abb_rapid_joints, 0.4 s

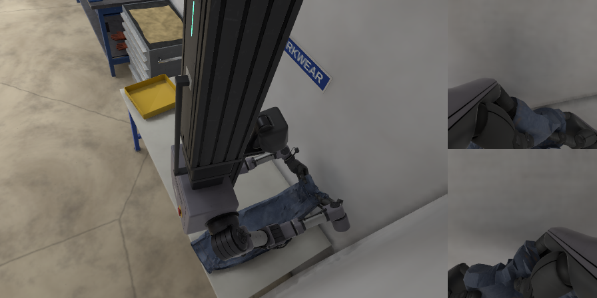R joints 43 -4 69 43 -88 43, 649 -50 1161, -30 86 -40, 86 7 -50, 0, tips 14 43 122, 21 57 125, 5 58 125, -11 51 122, -29 52 109. L joints 28 -4 85 53 -73 56, 632 37 1162, -5 -99 -9, -87 0 50, 0, tips 14 -35 125, 21 -50 125, 5 -49 126, -11 -48 122, -36 -86 110. Torso joints 640. Base. Camera -207 -438 2415, 30 50 -81, 94 -30 16
T_ROB_R: MoveAbsJ [43.0,-4.0,69.4,43.1,-88.0,43.1], vmax, fine, tool0;
T_ROB_R: g_MoveTo 0.0;
T_ROB_R: Set_thumb [14.1,42.9,122.4];
T_ROB_R: Set_index [21.3,57.0,125.2];
T_ROB_R: Set_middle [5.0,57.9,125.3];
T_ROB_R: Set_ring [-11.1,51.2,122.1];
T_ROB_R: Set_little [-29.2,52.3,109.3];
T_ROB_L: MoveAbsJ [28.0,-3.7,85.1,52.6,-72.6,56.3], vmax, fine, tool0;
T_ROB_L: g_MoveTo 0.0;
T_ROB_L: Set_thumb [14.4,-34.6,124.8];
T_ROB_L: Set_index [20.6,-49.8,125.5];
T_ROB_L: Set_middle [5.0,-48.8,126.2];
T_ROB_L: Set_ring [-10.8,-47.8,122.1];
T_ROB_L: Set_little [-36.2,-85.7,110.1];
Set_torso [640.4];
Set_base [0.0,0.0,0.0];

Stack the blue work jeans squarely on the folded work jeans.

T_ROB_R: MoveAbsJ [46.5,-3.9,56.4,42.3,-85.4,37.9], vmax, fine, tool0;
T_ROB_R: Set_thumb [19.2,71.7,106.8];
T_ROB_R: Set_index [19.4,38.2,117.0];
T_ROB_R: Set_middle [5.0,46.7,120.1];
T_ROB_R: Set_ring [-11.2,50.9,122.0];
T_ROB_R: Set_little [-29.7,53.1,109.4];
T_ROB_L: MoveAbsJ [28.4,-3.3,77.4,54.1,-71.1,53.8], vmax, fine, tool0;
T_ROB_L: g_MoveTo 0.5;
T_ROB_L: Set_thumb [19.7,-72.3,105.3];
T_ROB_L: Set_index [18.6,-27.6,114.4];
T_ROB_L: Set_middle [5.0,-37.0,119.2];
T_ROB_L: Set_ring [-11.2,-47.5,121.7];
T_ROB_L: Set_little [-36.4,-86.0,109.7];
Set_base [-0.1,0.0,0.0];
